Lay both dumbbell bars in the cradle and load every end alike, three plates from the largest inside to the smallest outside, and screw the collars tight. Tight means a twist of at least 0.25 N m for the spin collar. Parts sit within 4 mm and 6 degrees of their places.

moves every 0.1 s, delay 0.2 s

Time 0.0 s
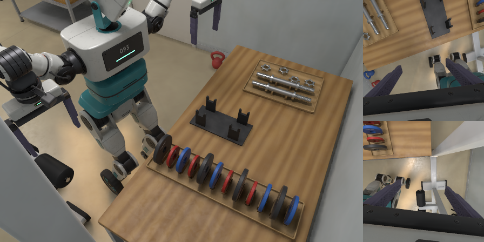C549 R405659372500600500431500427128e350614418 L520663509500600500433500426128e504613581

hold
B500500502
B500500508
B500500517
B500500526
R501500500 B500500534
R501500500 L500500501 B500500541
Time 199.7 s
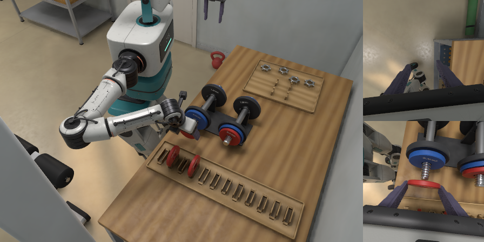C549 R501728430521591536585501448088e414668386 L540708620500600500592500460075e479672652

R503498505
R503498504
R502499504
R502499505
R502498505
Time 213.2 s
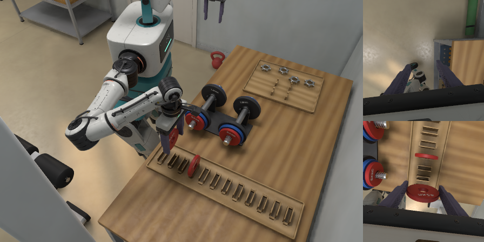C549 R487709405500600500450500413088e421668384 L540708620500600500592500460075e480672652

R501489501e507501497
R501489501e508501498
R501490502e508500498
R502492504500499500500e508500498
R503494505500498500500e508499498
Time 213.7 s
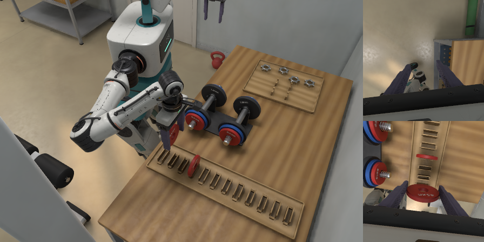C549 R488704405500600500450500413088e424668383 L540708620500600500592500460075e479672652

R503495505500498500500e507498499
R503494505500498500500e506496499
R503493505500498500500e508498499
R503493504500498500500e508499499
R502493504500498500500
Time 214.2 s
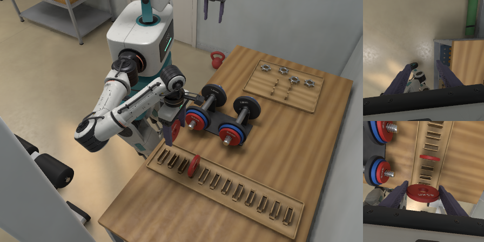C549 R489701408500600500454500411088e428667382 L540708620500600500592500460075e479671652

R505493509500496500500
R512493521500490501500
R519493532500484501500e534484499
R523496539500482500500e522455505
R524497541500482500500e522451508
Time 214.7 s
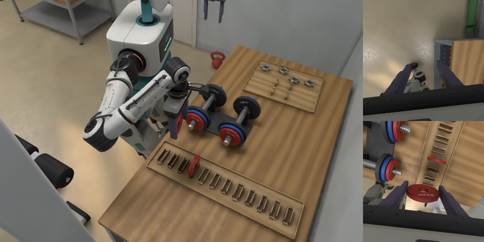C549 R495698417499600500468500405088e439663381 L540708620500600500592500460075e479671652

R527498546501479500500e532451512
R528498546500480500500e539461514
R525498543501481499500e540473515
R523497542501481499500e540478517
R524498543501482499500e541480521
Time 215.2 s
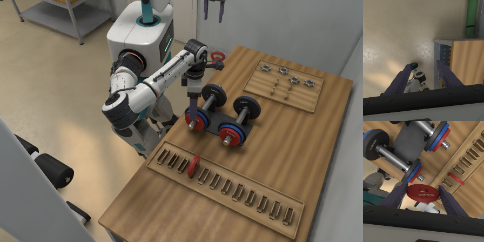C549 R509698439499600499503499400088e457642387 L540708620500600500592500460075e479672652

R525500544501482500500e542484524
R525500544501481500500e541487527
R525500543501481500500e540490529
R525499543501482499500e538494531
R524499543501482499500e538501531
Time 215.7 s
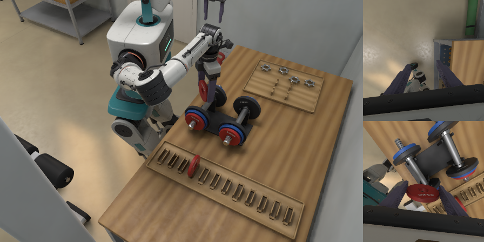C549 R522698462499600499537500407088e480633402 L540708620500600500592500460075e479672652

R524498544501482499500e536503533
R524498544501482500500e532501535
R523499542501481500500e528502536
R523499541501481499500e525504536
R522500540501482499500e523505537
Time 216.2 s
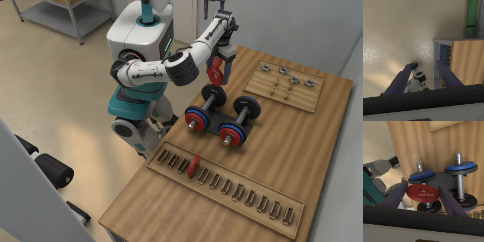C549 R536698486499600499567500426088e499633421 L540708620500600500592500460075e479672652

R520502537501483500500e520506535
R516509528501486500500e515509526
R510517518501491499500e510511514
R504524508501496499500e507513503
R501529502e506514497
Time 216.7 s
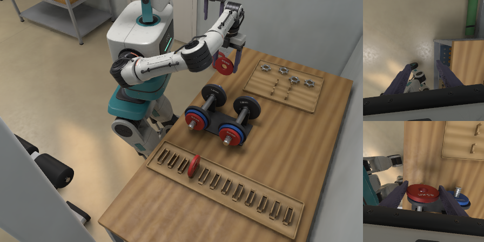C549 R545703503499600499585500447088e509637438 L540708620500600500592500460075e479672652

R499531498e505514495
R498531497e504514495
R497530496e503514495
R497528496e503513496
R498523497e503510497
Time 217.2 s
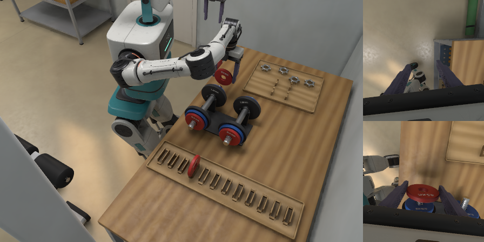C549 R545721502500600500585500448088e512645435 L540708620500600500592500460075e479672652

R499515499e502507499
R500507499e501503500
R500500500
hold
hold
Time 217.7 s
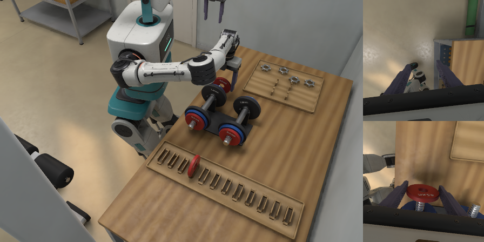C549 R545729501500600500585500448088e513648434 L540708620500600500592500460075e479671652

R499498500
R497498499
R496498498
R496498497
R496498496
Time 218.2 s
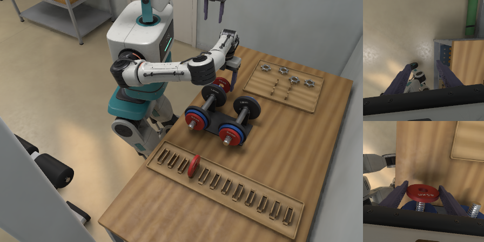C549 R543729501500600500585500448088e513648434 L540708620500600500592500460075e479671652

R497498496
R497499496
R497499495
R498498495
R497498495
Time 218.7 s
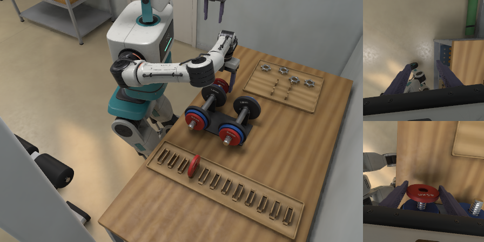C549 R542729498500600500585500448088e512648431 L540708620500600500592500460075e479671652

R497498495
R497498495
R497499495
R497499496
R498498496
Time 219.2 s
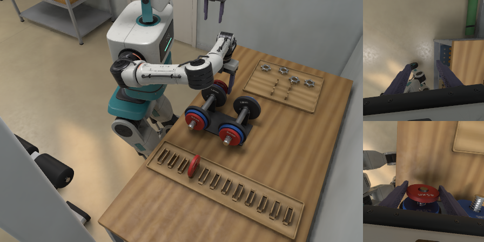C549 R540729496500600500585500448088e510648428 L540708620500600500592500460075e479671652

R497498496
R496498496
R496498495
R496498495
R496499496
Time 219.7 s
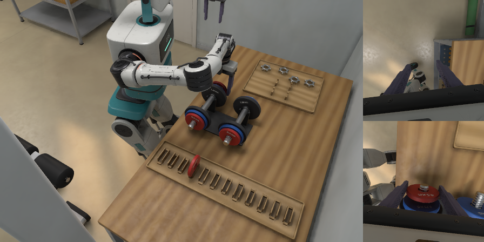C549 R539729493500600500585500448088e509648426 L540708620500600500592500460075e479671652

R496499496
R496498495
R496498495
R496498495
R497498496
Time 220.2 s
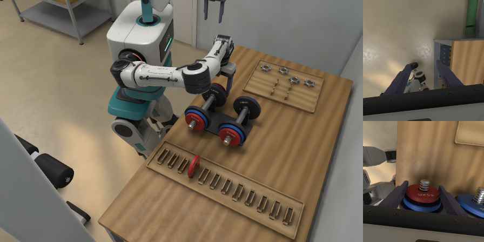C549 R537729490500600500585500448088e508648423 L540708620500600500592500460075e479671652

Re498497500
hold
hold
hold
R499500499500500500514
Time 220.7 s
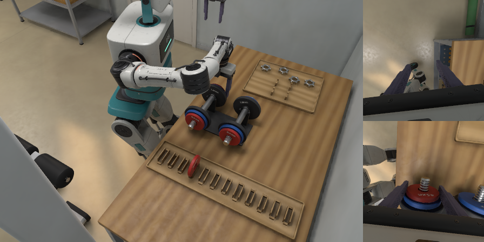C549 R537729490500600500585500448088e507647422 L540708620500600500592500460075e479672652

R499500499500500500513
hold
hold
hold
R500500500
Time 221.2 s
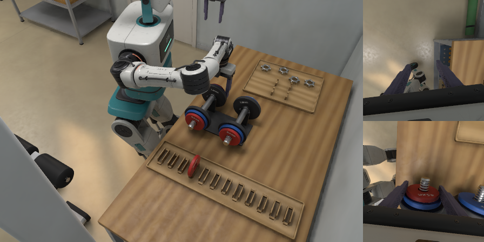C549 R536729489500600500585500448101e507647422 L540708620500600500592500460075e479672652

hold
hold
hold
hold
hold
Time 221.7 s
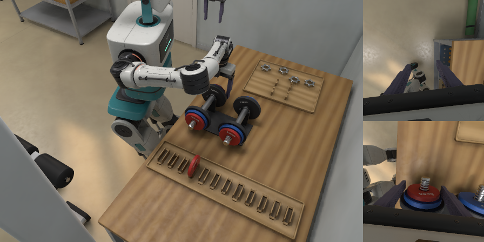C549 R536729489500600500585500448101e507647422 L540708620500600500592500460075e479672652

hold
R500501500
hold
hold
R501493501
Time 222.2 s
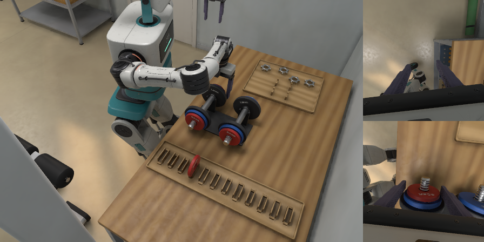C549 R536729489500600500585500448101e507647422 L540708620500600500592500460075e479672652

R501486502
R501481503
R501477502
R500471500e495485502
R499466500e493482501
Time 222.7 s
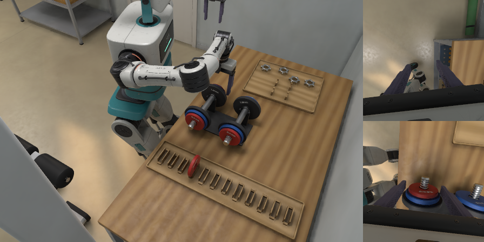C549 R537721490500600500585500448101e506644423 L540708620500600500592500460075e479672652

R499463498e493483501
R498464495500501500505e492485498
R496474485500506500500e488489490
R493486474500512501500e483494481
R490496466500516501500
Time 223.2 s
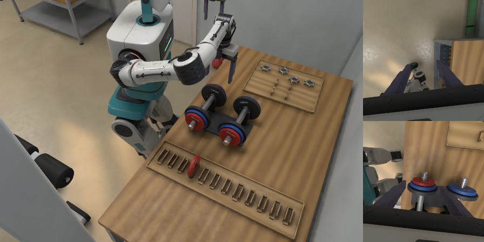C549 R536703487500600500583500445101e501636421 L540708620500600500592500460075e479671652

R488501461500518500505
R488503459499519500497
R488502459499518501500
R488502459500518501500e470504473
R488502459500518500500e469504474
